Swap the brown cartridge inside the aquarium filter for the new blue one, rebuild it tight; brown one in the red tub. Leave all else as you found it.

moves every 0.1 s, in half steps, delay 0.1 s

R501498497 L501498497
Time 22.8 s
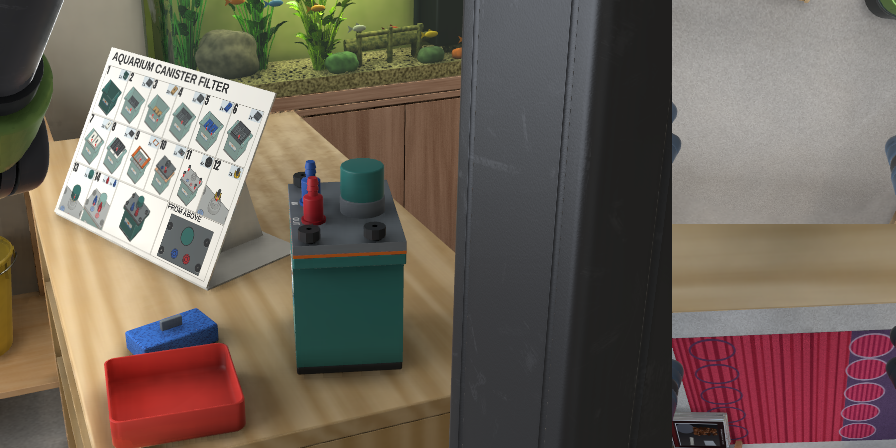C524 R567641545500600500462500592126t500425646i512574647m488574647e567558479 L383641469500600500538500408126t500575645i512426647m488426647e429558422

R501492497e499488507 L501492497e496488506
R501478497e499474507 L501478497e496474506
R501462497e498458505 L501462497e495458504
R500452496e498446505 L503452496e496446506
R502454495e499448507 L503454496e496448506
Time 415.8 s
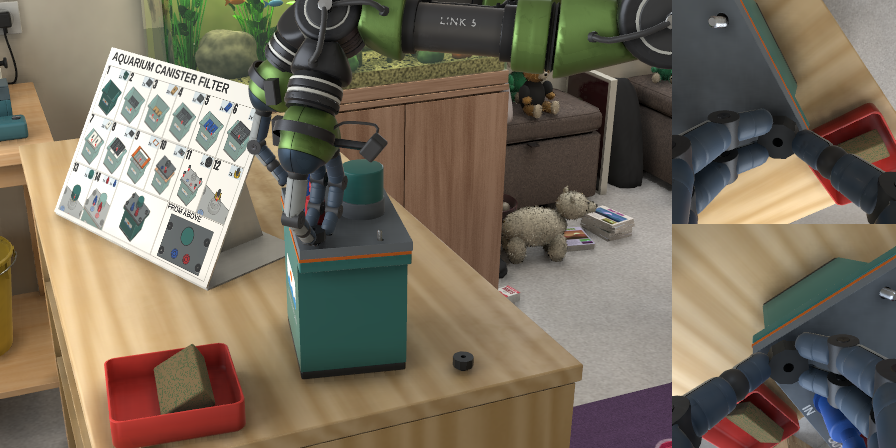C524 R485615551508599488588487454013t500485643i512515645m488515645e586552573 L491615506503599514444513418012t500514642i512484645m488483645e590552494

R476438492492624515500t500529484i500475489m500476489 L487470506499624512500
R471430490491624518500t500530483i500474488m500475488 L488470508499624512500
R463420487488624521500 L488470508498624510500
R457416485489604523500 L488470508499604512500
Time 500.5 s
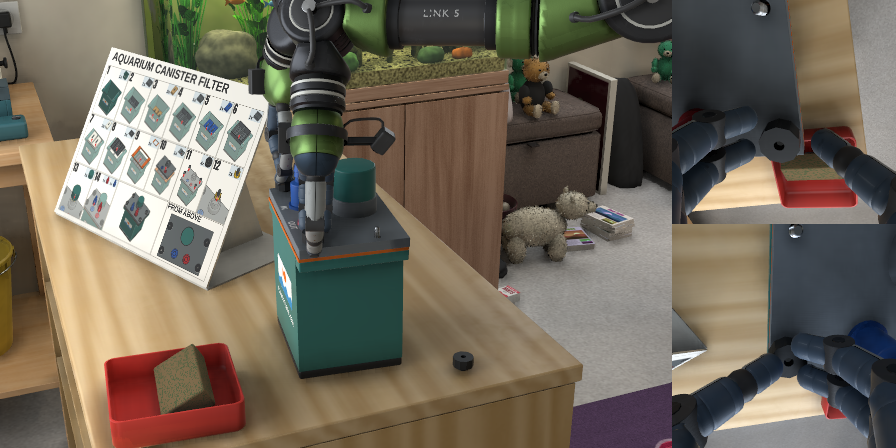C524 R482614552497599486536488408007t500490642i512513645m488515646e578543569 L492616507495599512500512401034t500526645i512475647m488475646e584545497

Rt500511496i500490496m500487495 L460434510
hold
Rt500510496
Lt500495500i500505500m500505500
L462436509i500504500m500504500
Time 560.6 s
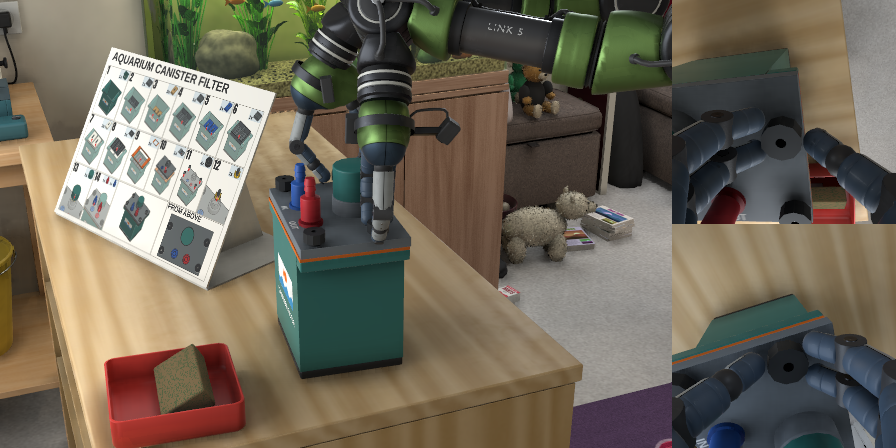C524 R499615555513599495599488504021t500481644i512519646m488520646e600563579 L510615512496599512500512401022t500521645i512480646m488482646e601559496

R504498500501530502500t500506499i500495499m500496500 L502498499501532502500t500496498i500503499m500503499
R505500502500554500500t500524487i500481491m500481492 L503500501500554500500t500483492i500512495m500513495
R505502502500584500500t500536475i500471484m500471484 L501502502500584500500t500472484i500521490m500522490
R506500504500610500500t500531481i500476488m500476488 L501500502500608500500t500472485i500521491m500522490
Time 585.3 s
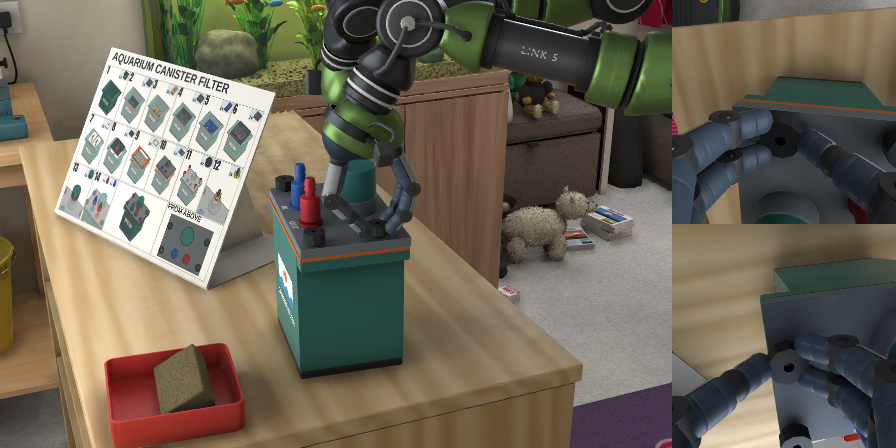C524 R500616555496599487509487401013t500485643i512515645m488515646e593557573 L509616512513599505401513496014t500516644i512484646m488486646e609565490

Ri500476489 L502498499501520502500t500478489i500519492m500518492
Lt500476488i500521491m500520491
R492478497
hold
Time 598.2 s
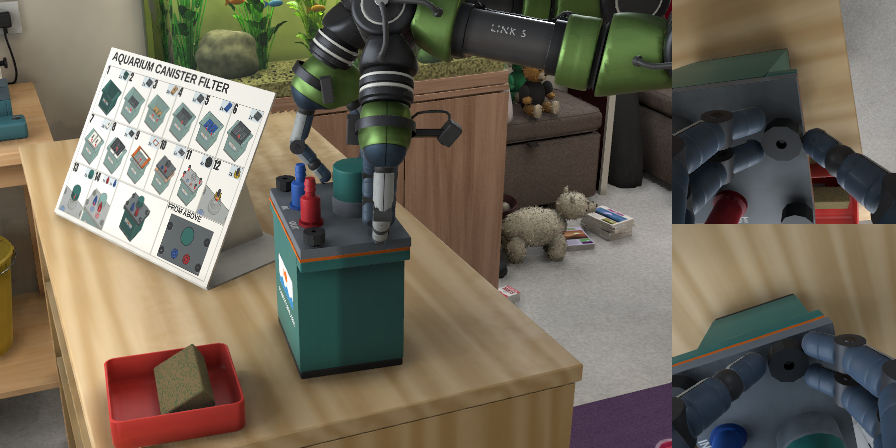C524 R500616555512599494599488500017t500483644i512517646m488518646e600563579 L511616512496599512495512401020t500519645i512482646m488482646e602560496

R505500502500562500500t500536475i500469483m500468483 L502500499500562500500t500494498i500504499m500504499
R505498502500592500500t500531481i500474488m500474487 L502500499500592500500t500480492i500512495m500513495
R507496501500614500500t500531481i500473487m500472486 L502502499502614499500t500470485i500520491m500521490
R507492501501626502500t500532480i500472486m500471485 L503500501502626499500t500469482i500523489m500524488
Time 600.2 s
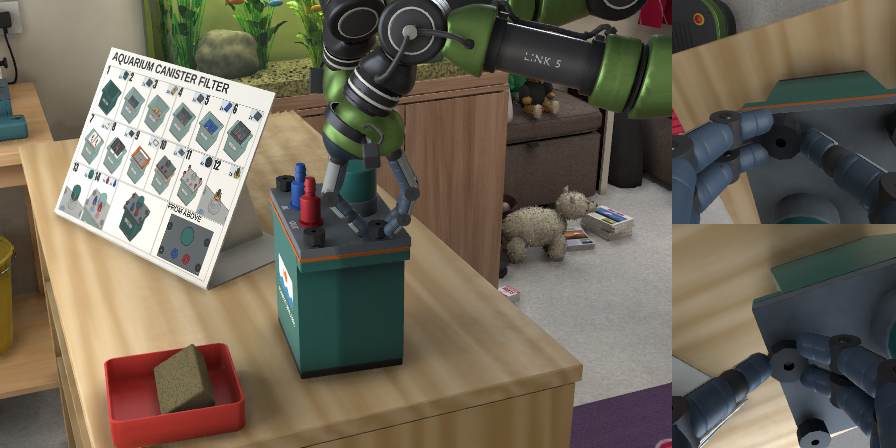C524 R501616555496599488508488401017t500483643i512517645m488518646e593557572 L510616512513599505401513497018t500519644i512484646m488483646e610565490

R495490498499402503500t500496500i500505500m500506500 L505500497500402500500t500505500i500493500m500493500
R497496499499380503500t500493501i500507501m500507501 L505500497498380501500t500507500i500492500m500493500
R500498500501370502500t500492502m500505501 L505500497498370501500t500508501i500494501
R500502500501368502500 L505500497496368502500t500504501
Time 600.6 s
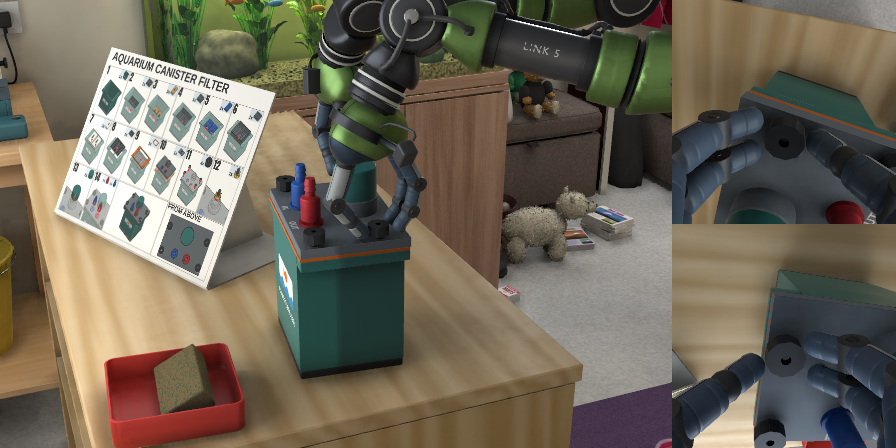C524 R500615555503599486561487422030t500476644i512523646m488524646e597560575 L510616512508599512419513444031t500525645i512477646m488477646e609564492

R502506499501368502500t500498501 L505500497496366502500t500501501
R502506499501366502500 L505500497496366502500
R502504499501372502500 L504496498499372503500
R500500500501408502500m500501500 L502496499498406501500
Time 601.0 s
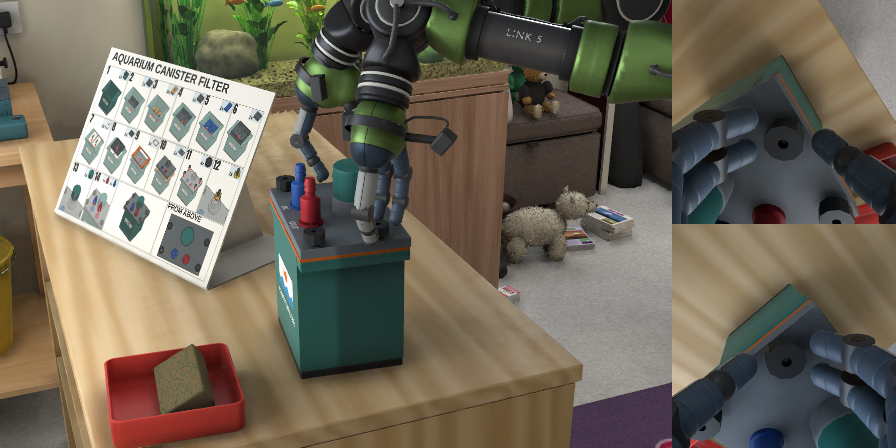C524 R500615555512599493598487482033t500474645i512525646m488524647e600562578 L511616512498599513477512403034t500526645i512475647m488476646e604561495

R500498500499448503500 L500492500
hold
R504500500
hold
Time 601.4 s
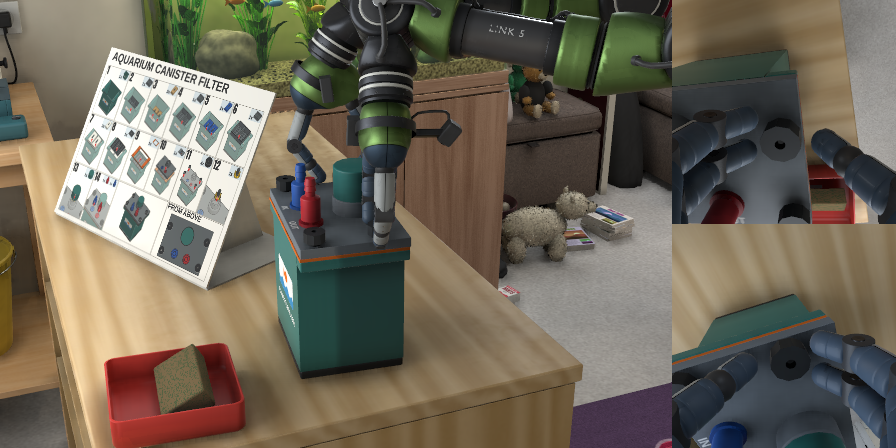C524 R499615555512599495599488505033t500474645i512525646m488525647e600563579 L511616511496599511500511401034t500526646i512475647m488476646e601559496

hold
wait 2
L498494501
hold
hold
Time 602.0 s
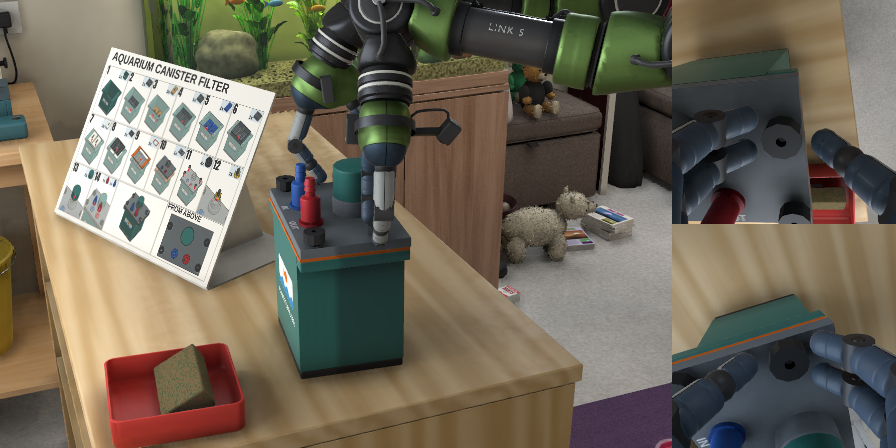C524 R499615555512599495599488505033t500474645i512525646m488525647e600563579 L510615512496599512500512401034t500526646i512475647m488476646e601559496

hold
Rt500504500i500496500m500496500 Lt500496500i500504500m500503501
R504502500500502500500t500505500i500490500m500490500 L503496501499502503500t500490500i500505500m500509501
R504502500500506500500i500494500m500495500 L503496501499506503500t500495500i500505500m500506500
R504502500500512500500t500505500i500495500m500495500 L503496501501512502500t500495500i500505500m500506500
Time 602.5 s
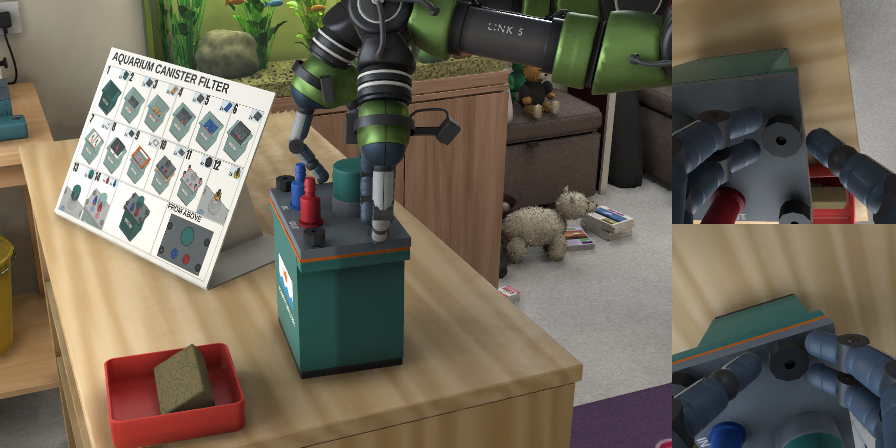C524 R499615555512599495599488504023t500478645i512519647m488519647e600563579 L510615512496599511499511401022t500520646i512479647m488481647e601559496

R504500500500524500500t500505500i500499500m500499500 L503498501501524502500t500496500i500505500m500504500
R504500500500538500500t500501500 L502500499500540500500t500494498i500504499m500505499
R505500502500562500500t500508496i500493497m500492497 L502502499500562500500t500480491i500514495m500515494
R505500502500582500500t500516492i500486494m500485494 L500502500500582500500t500470483i500521490m500524489
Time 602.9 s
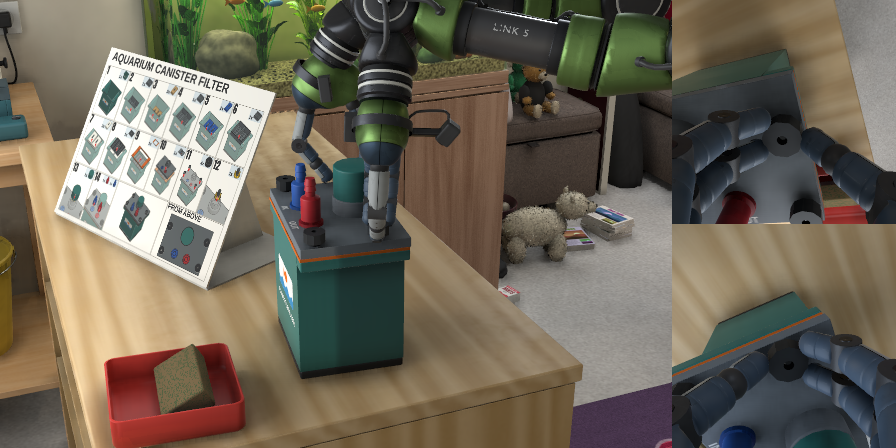C524 R500615555512599492598487486019t500482645i512517646m488518647e600563578 L510615512498599512481512403016t500517645i512484646m488484647e603561495

R505500502501596502500i500486495 L500502500500596500500t500475487i500518492m500520491
R505496502501602502500t500520490i500483493m500483493 L501500502500602500500t500477489i500517493
R504494503501602502500t500525487i500479491m500478491 L501500502501604502500
R503492501501604502500t500529483i500476489m500475489 L501500502501604502500
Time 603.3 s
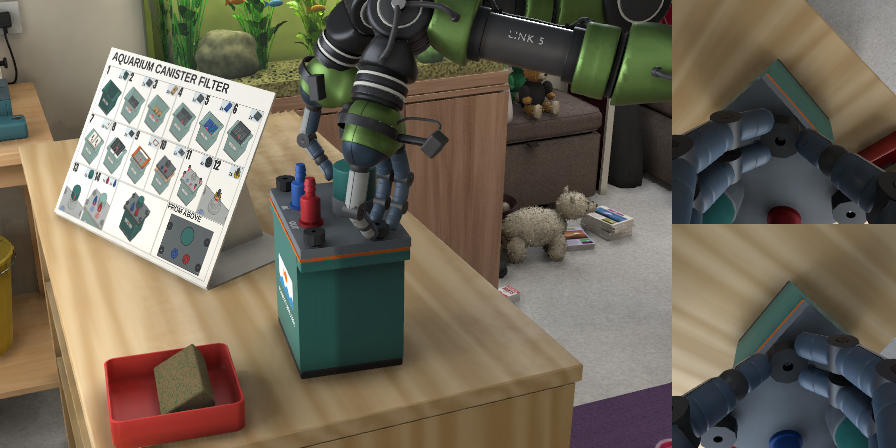C524 R500616555506599487577487438014t500484643i512515645m488516646e599562576 L510616512506599512434513426014t500516644i512485645m488485646e607563493

R502488499501604502500t500532480i500474487m500473486 L501500502503604501500
R499486498500604504500t500529483i500476489m500475488 L502500504501604502500
R496482497498604505500t500529483i500476488 L502500504501604502500t500483493i500512495m500515494
R496478497498598505500t500531481i500474487m500473486 L504500503501598502500
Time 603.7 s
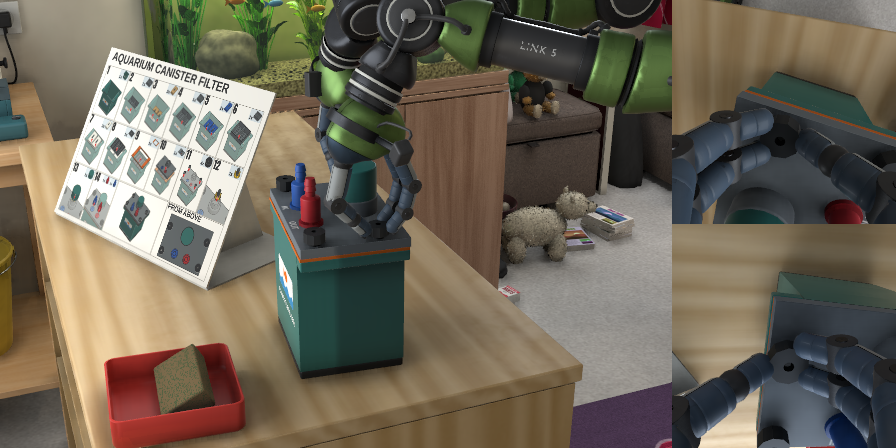C524 R500616555499599486531487406013t500485643i512515645m488515645e595559573 L509616512511599508404513474014t500516644i512485646m488485646e610565491

R495478498499572507500 L504500503501572502500t500480492i500514495m500517493
R492478497499542507500 Lt500481492i500513495m500516493
R492478497t500526486i500477490m500476489 Lt500484493i500512495m500514494
Rt500521490i500482492m500481492 Lt500486494i500511496m500513495
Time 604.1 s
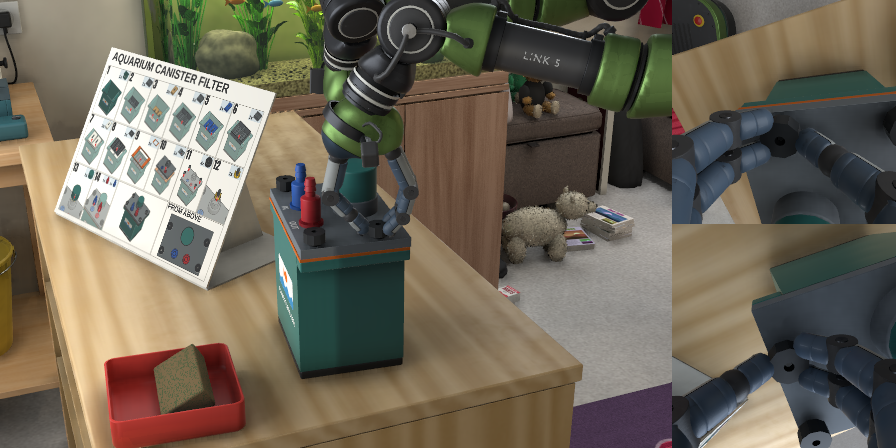C524 R501616555495599488501488401013t500485643i512515645m488516645e592556572 L509616512513599504401512504014t500516644i512485646m488485646e610565489

Li500510496
Lt500486495
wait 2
Rt500523489i500480492m500480491 L506502499
Rt500526486i500478490m500477489
Rt500529483i500475488m500474487
Rt500530483i500474487m500473487 Lt500484493i500511496m500514494
Lt500482492i500512495m500516493
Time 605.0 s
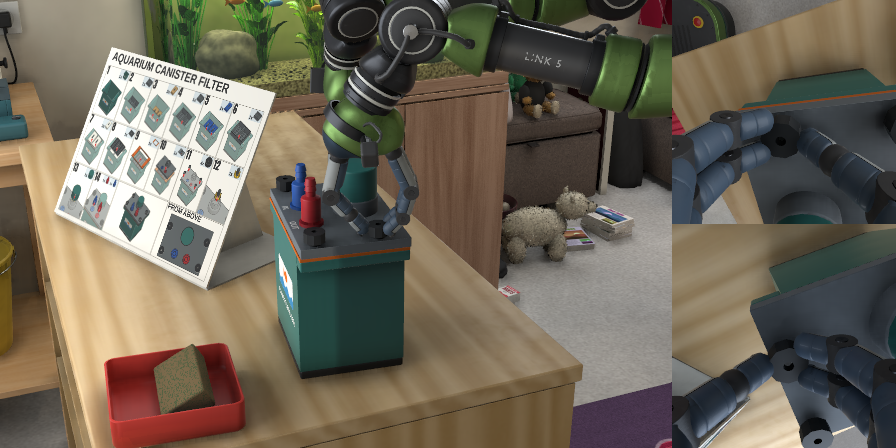C524 R501616555495599488500488401013t500485643i512515645m488516646e592556572 L509616512512599504401512505014t500516644i512485645m488485646e610565489

Rt500529483m500474487 Lt500480491i500514495m500517493
hold
Rt500517492i500485494m500485494 Lt500488495i500508497m500510496
R492480497498498505500t500502500i500498500m500498500 L507502501499498498500t500499500i500501500m500501500
R492480497498490505500t500499500i500501500m500501500 L507502501499490498500t500502500i500498500m500499500
R492482497498476505500t500498500i500502500m500502500 L504502500500478500500t500502500i500497500m500497500
R495486498500452504500t500497499i500503499m500503499 L504502500500454500500t500503500i500496500m500496500
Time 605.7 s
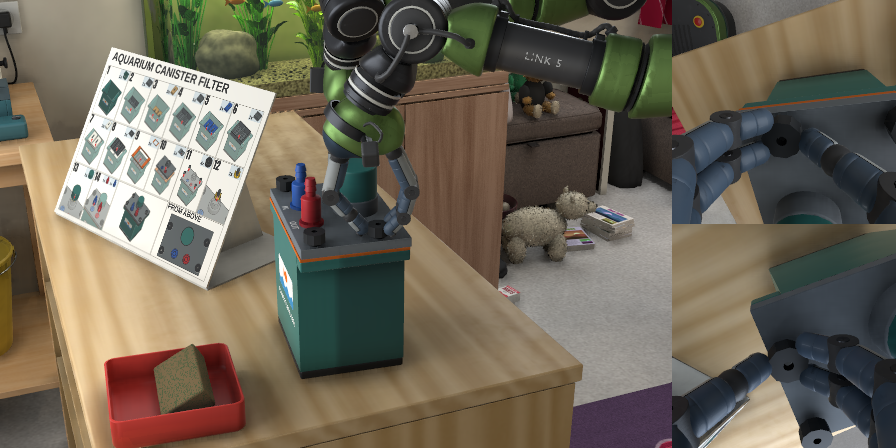C524 R501616555495599488502488401017t500483644i512517646m488517646e592556572 L510615512513599504401513502018t500519645i512484646m488484646e610565489

R496490497500420504500t500495500i500506500m500506500 L505502497500420500500t500506500i500493500m500492500
R497494499501392502500t500492501i500508500m500507500 L505502497500392500500t500507500i500493500m500492500
R499498498501374502500t500494502i500506501 L505502497498376501500m500494500
R500502500501368502500 L505502497498368501500t500503501i500497501
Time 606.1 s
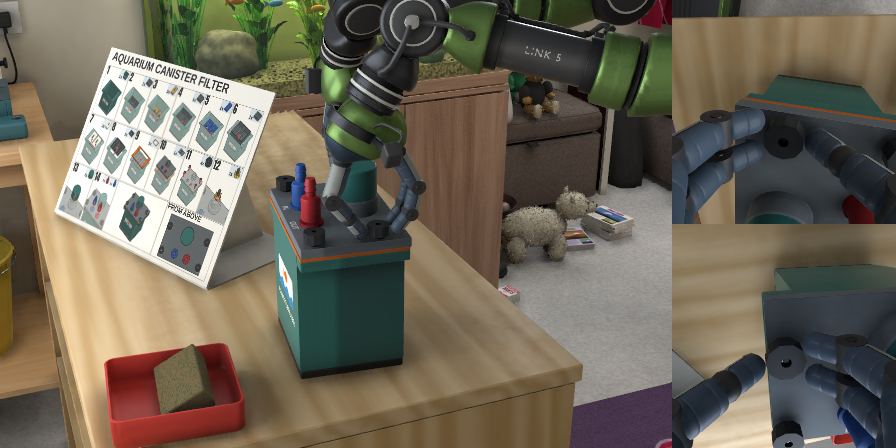C524 R500615555501599486544487411029t500477644i512523646m488523646e596560574 L510616512510599510409513461030t500524645i512477646m488477646e610565491

R502504499501366502500 L505502497496366502500m500499500
R503506501500366500500 L505502497496366502500
R502502499501366502500t500499500 L506500499498366501500
R501502497499386503500 L504494498498384501500
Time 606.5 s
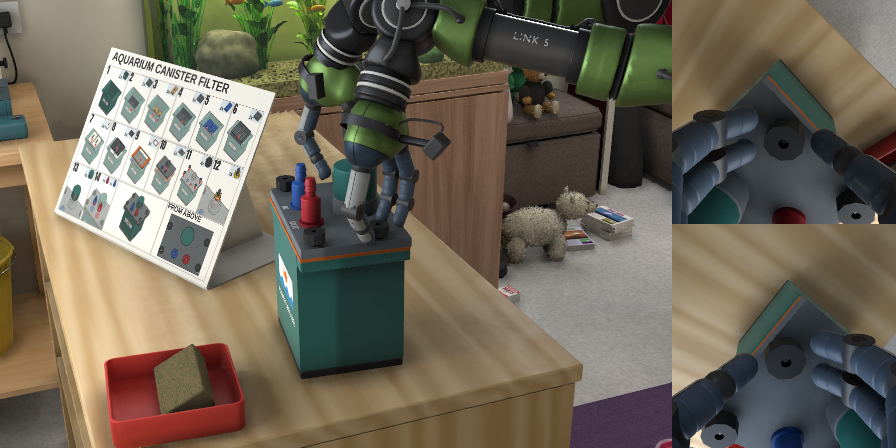C524 R500615555511599490592487464033t500475645i512525646m488525646e600562577 L511616512501599513458513410034t500526646i512475647m488475646e605562494

R502500499499424503500 L502492499498422501500
R502500499499462503500
hold
hold
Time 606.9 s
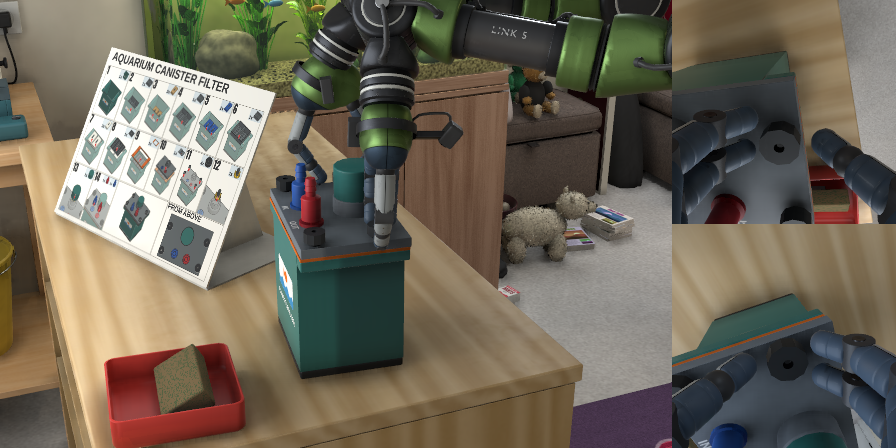C524 R500615555513599495599488504034t500474645i512525646m488525646e600563579 L511616511496599512499512401034t500526646i512475647m488475646e602560496

hold
Rt500502500i500497500m500498500 Lt500496500i500504500m500503500
R504502500500502500500t500510500i500490500m500490500 L500496500501504502500t500495500i500505500m500510500
R504500500500506500500t500510497i500492498m500493498 L500496500501508502500t500495500i500505500
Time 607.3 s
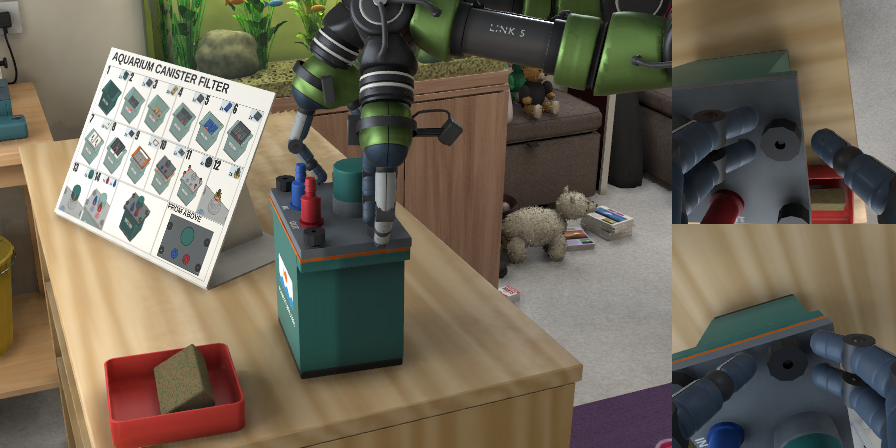C524 R500615555512599495599488505033t500474645i512524647m488524646e600563579 L511616511496599512500512401031t500525646i512477647m488476646e601559496

R504500500500512500500t500501500i500498500m500499500 L502498499499514503500t500495500i500505500m500505500
R504500500500524500500t500503501i500496500m500497501 L502498499499524503500t500495500i500505500m500501500
R504500500500540500500t500496502i500502501m500498502 L504500498500538500500t500496499i500503499m500504499
R505500502500562500500m500497501 L502500499500560500500t500486494i500511496m500513496
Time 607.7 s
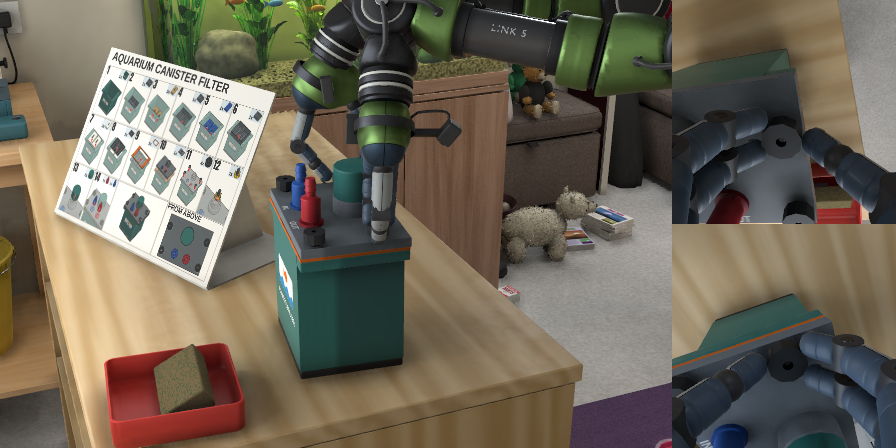C524 R500615555512599494599488499022t500480645i512519646m488520646e601563579 L510616512496599512494512401020t500519646i512482647m488482647e602560496

R505500502500582500500t500507497i500494498m500495498 L500502500502582499500t500482492i500513495m500516494
R504500503501596502500t500521491i500484494m500486494 L500500500500596500500t500486494i500509496m500513495
R504498503501602502500t500531483i500475489m500477489 L501500502500602500500t500485493i500509496m500514494
R503494501501604502500t500535479i500474487m500472485 L501500502501604502500t500483492i500511496m500516494
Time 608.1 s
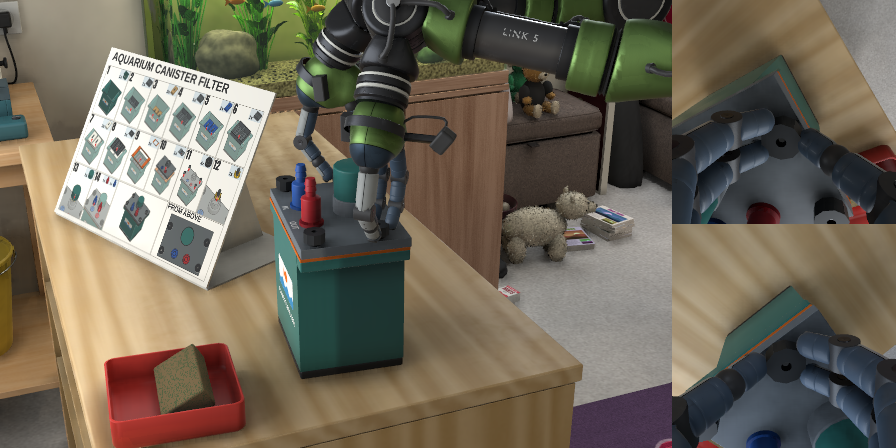C524 R500616555509599489589487455016t500483644i512515645m488517646e600562577 L510616511503599513451513414015t500517644i512485645m488484646e606563494

R503490501501604502500i500474487m500471485 L501500502501604502500t500479490i500514494m500518492
R502488499501604502500t500532481 L501500502501604502500t500475487i500517492m500522490
R499486498500604504500 L502500504501604502500t500474486i500519491m500523489
R497482499498604505500t500529484i500477489m500474487 L502500504501604502500t500473486i500520491m500524489
